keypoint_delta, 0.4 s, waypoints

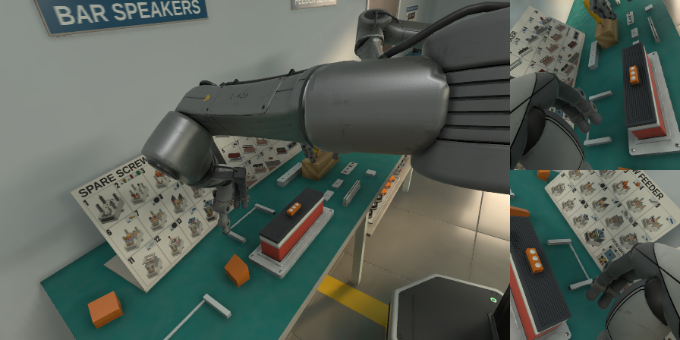R 160 367 697, -1 100 0, -100 -1 4, 48, tips 13 18 134, 26 82 136, 7 83 136, -11 43 71. L -82 352 446, 0 100 0, -25 0 -97, 65, tips 12 -11 134, 26 -91 136, 7 -91 135, -11 -43 71. Base. Camera 565, -5 49 87, 99 11 0

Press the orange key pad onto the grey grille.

R513495513515500505487500494t499491500i500508500m500508500r500500500 L499500500501500504499500496t500500500i500500500m500500500r500500499 B500500500
